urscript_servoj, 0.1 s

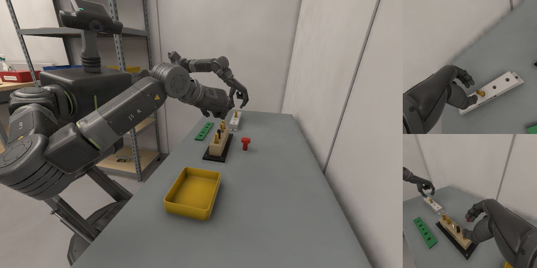R joints 89 34 -56 95 90 -59 38, 551 3 172, -18 62 -77, 86 47 18, 26, tips 15 26 124, 24 68 125, 7 67 125, -10 40 66, -21 40 60. L joints 137 71 -120 99 81 -63 36, 552 410 95, 0 0 -100, -100 -10 0, 26, tips 15 -26 125, 24 -67 125, 6 -67 126, -10 -40 66, -22 -39 60. Torso joints 177. Base. Camera 725 -554 351, -33 85 -40, 93 36 0
servoj([1.5524, 0.5899, -0.9853, 1.6634, 1.5651, -1.0223, 0.6689]) # right
rq_move(186) # right
set_thumb([0.015, 0.026, 0.124]) # right
set_index([0.024, 0.068, 0.125]) # right
set_middle([0.007, 0.067, 0.125]) # right
set_ring([-0.010, 0.040, 0.066]) # right
set_little([-0.021, 0.040, 0.060]) # right
servoj([2.3965, 1.2310, -2.0907, 1.7308, 1.4223, -1.0985, 0.6264]) # left
rq_move(186) # left
set_thumb([0.015, -0.026, 0.125]) # left
set_index([0.024, -0.067, 0.125]) # left
set_middle([0.006, -0.067, 0.126]) # left
set_ring([-0.010, -0.040, 0.066]) # left
set_little([-0.022, -0.039, 0.060]) # left
set_torso([0.177])
set_base([0.000, 0.000, 0.0000])

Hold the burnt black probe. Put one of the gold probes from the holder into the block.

servoj([1.7013, 0.4782, -1.1538, 1.6239, 1.4915, -1.0984, 0.7467]) # right
set_index([0.024, 0.067, 0.125]) # right
set_middle([0.007, 0.066, 0.125]) # right
set_little([-0.021, 0.039, 0.059]) # right
servoj([2.3974, 1.2316, -2.0900, 1.7317, 1.4231, -1.0990, 0.6263]) # left
rq_move(187) # left
set_ring([-0.010, -0.040, 0.067]) # left
set_little([-0.021, -0.039, 0.060]) # left
set_base([0.000, 0.000, -0.0001])
